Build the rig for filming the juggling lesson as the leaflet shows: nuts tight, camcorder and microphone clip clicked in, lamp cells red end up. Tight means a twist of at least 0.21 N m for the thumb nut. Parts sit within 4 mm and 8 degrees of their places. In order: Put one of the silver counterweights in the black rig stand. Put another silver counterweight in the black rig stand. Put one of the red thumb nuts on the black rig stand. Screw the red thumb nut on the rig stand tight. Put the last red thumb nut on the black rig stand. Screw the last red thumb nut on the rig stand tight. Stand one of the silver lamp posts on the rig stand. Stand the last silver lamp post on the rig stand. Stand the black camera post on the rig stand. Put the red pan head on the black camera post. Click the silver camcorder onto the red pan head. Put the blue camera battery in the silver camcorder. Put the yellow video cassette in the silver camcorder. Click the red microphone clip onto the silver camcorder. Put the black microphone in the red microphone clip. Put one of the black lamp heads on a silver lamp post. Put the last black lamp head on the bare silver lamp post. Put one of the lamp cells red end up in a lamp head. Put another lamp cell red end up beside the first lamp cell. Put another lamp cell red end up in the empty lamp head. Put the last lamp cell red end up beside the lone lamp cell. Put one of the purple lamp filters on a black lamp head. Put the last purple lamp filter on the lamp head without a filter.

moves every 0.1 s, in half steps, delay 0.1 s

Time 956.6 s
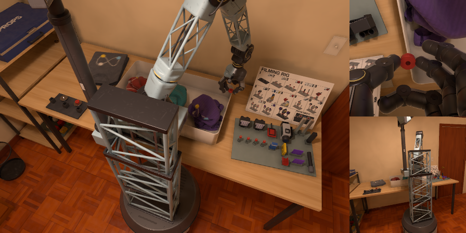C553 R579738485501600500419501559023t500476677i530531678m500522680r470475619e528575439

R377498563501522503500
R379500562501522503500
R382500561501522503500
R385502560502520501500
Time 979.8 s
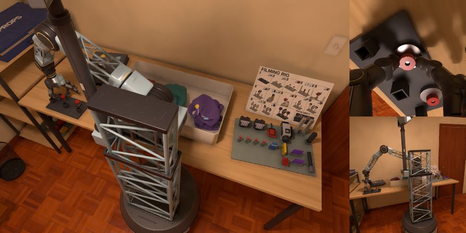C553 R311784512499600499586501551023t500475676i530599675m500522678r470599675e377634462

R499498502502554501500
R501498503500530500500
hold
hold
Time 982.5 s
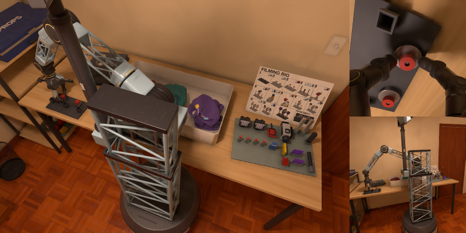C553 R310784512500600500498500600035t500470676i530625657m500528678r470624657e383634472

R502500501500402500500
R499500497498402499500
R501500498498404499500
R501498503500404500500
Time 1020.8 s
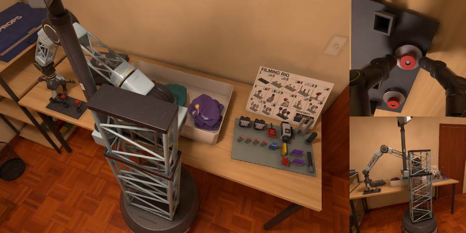C553 R311784512500600500507500600036t500470676i530624657m500529679r470624657e382633470

R500500500497404501500
R501500498499404502500
R502500501500402500500
R503500499500402500500e528510544
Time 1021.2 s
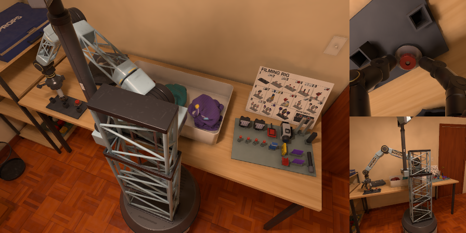C553 R310784512500600500440500580036t500470676i530624657m500529679r470624657e387635478

R502500501500404500500
R501500503500416500500m500499499
R500498500498434499500
R499498497498458499500
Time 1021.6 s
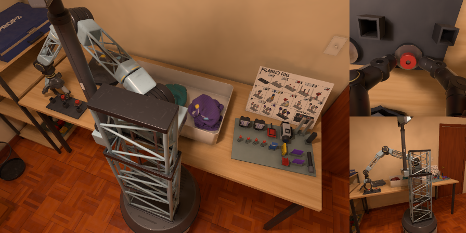C553 R311784512500600500404500528035t500470676i530624657m500528678r470624657e392636486

hold
hold
hold
R502500501500500500500
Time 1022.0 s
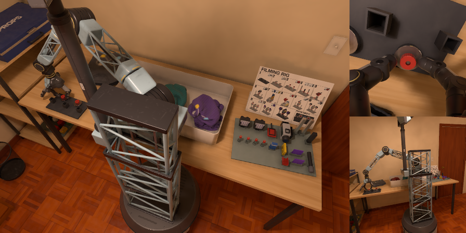C553 R310784512501600500401501516035t500470676i530624657m500528678r470624657e393637488

hold
hold
Rt500504500m500497500
Rt500505500m500496500
Rt500505500m500496500
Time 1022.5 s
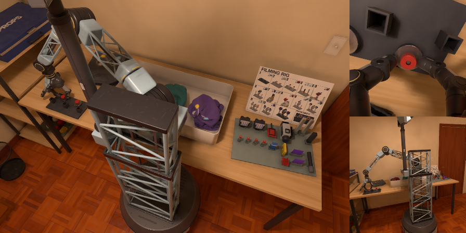C553 R311784512501600500401501515032t500471676i530624657m500526678r470624657e393638488

Rt500505500m500496500
Rt500505500m500501500
R500498500t500505500m500501500
Rt500502499i500500501m500496499
Rt500504498i500497503m500491498r500496504
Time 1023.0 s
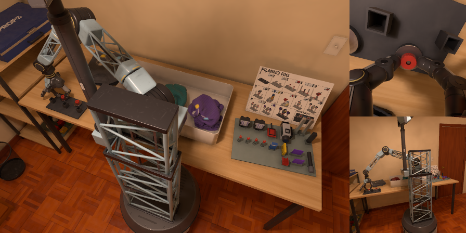C553 R311784512501600500401501515025t500477676i530625657m500525678r470624657e393637488

Rt500506497i500493506m500488497r500493506
Ri500493506m500490497r500493506
R500498500500510500500t500507497i500492506r500492506
R500498500500528500500t500507498i500492506r500492506
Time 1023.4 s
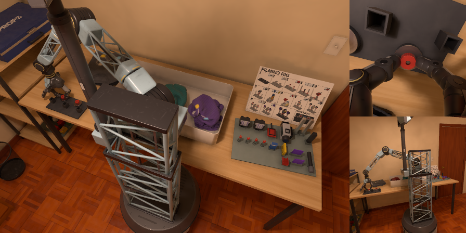C553 R310784512501600500401501516023t500477676i530618662m500522678r470618663e393638488

R500498500500552500500i500492506r500492506
R502498501502576501500i500492505r500492505
R502500501502592501500i500492505r500493505
R500500500500598500500i500492505r500494503
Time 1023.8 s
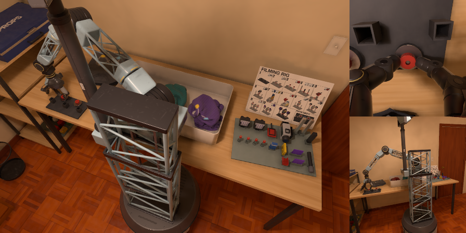C553 R311784512500600500417500555023t500476676i530608669m500522678r470608670e391636485

R500498500500598500500i500492505r500496502
R500498500500598500500
R500498500500598500500r500496502
R500498500500598500500
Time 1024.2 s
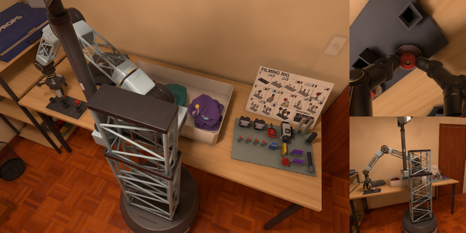C553 R311784512500600499473501596022t500476676i530600675m500522678r470603673e386634477

R500498500502598501500
R500498500502596501500r500497501
R502500501500596500500
R502500501500598500500r500497501
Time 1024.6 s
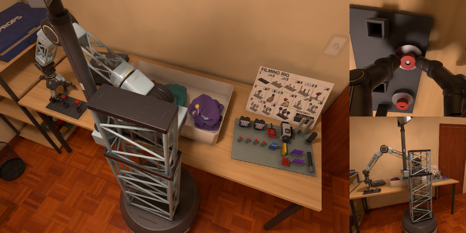C553 R310784512499600500541501591022t500476676i530599675m500522678r470598675e381633469

R500500500501598498500r500497501
R500500500501598498500
R502500501500586500500
R502498501502566501500
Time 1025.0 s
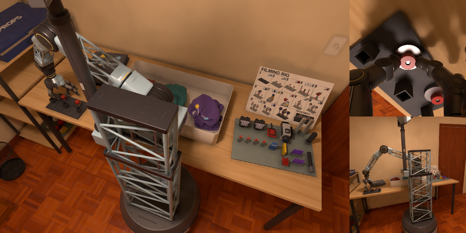C553 R310784512500600500590500543022t500476676i530599675m500522678r470595676e376634461

R502498501500542500500
hold
hold
hold
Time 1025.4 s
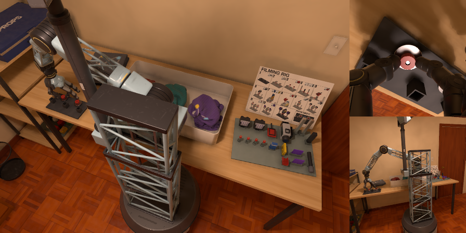C553 R310784512499600500598501519022t500476676i530599675m500522678r470595676e374635457

Rt500504499m500496499
Rt500500499m500499500
Rt500499500m500501500
hold
Rt500499500m500501500
R501500498m500501500
Rt500496500m500504500
Rt500495500
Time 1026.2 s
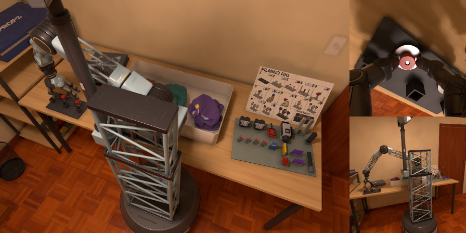C553 R311784512499600500598501519027t500474676i530599675m500524678r470595676e374635457

Ri500503498r500504498
Rt500498500i500514491r500515492
R500498500500490500500i500516490m500501500r500520489
R500498500500474500500i500516489r500519488
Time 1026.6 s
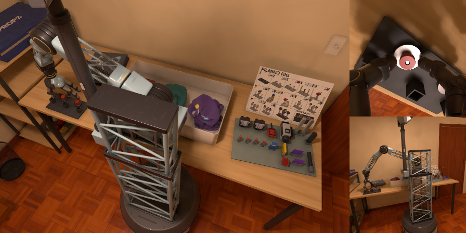C553 R311784512500600500598500520035t500469676i530607670m500527678r470604671e374635457

R500498500500448500500i500513490r500514489
R500500500500424500500r500510492
R502500501500408500500i500506495
R502500501500402500500
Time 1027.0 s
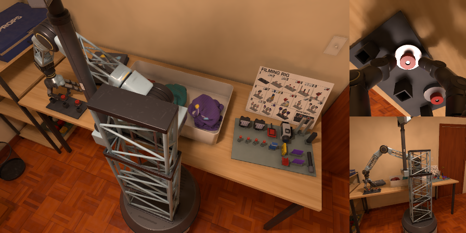C553 R310784512500600500581500558035t500469676i530622659m500528678r470623658e376634461

R500500500500402500500r500501499
R500500500500404500500
R501500498499404502500
R503498499499402502500
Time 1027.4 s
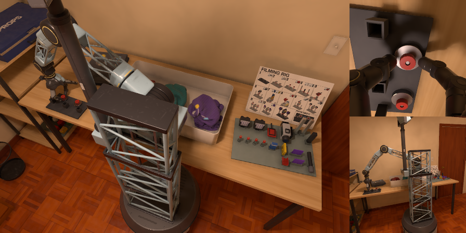C553 R310784512500600500524500597035t500469676i530625657m500528678r470624657e380634468

R502498501500402500500
R500498500500404500500
R501500498498404499500
R503500499498402499500e529512545
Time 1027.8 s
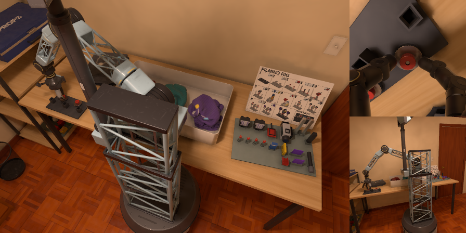C553 R310784512500600500456500590035t500469676i530625657m500528678r470625657e385634476

R502500501500402500500
R500498500500404500500
R500498500500416500500
R500500500500434500500
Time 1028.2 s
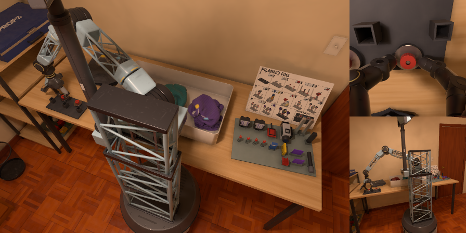C553 R310783512500600500408500540035t500469676i530625657m500528678r470625657e391636484

R502500501498458499500
hold
R500498500500496500500
hold
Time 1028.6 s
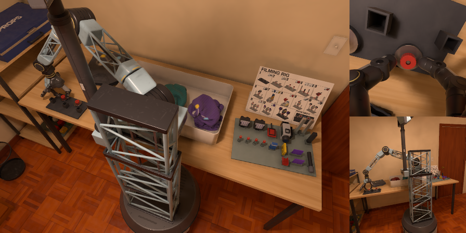C553 R311784512501600500401501515035t500469676i530625657m500528678r470625657e393638488

hold
Rt500505500m500497500
Rt500506500m500495500
Rt500506500
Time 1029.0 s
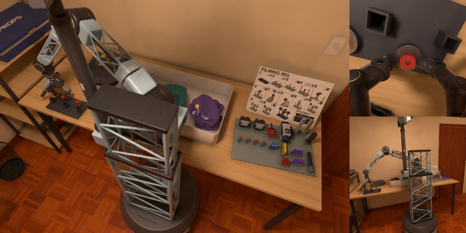C553 R310783512501600500401501515032t500471676i530625657m500526678r470625657e393637488

Rt500506500m500495500
Rt500501500m500495500
Rt500507498i500499501m500490497r500498502
Rt500514495i500495504m500480492r500493506
Rt500520492i500492507m500472487r500493506
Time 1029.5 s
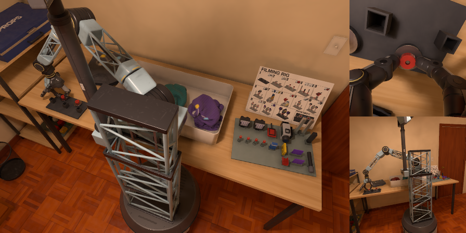C553 R310783512501600500401501515023t500476676i530624657m500522678r470624658e393637488

Ri500493506r500492506
Rt500520492i500492506m500472488r500492506
Ri500491506r500492506
Ri500493505r500492505
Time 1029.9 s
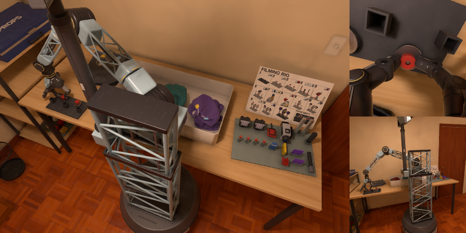C553 R310784512501600500401501515021t500477676i530614666m500521678r470614666e393637488

Ri500492505r500492505
Ri500492505r500492505
Rr500492505
Ri500495502r500493504
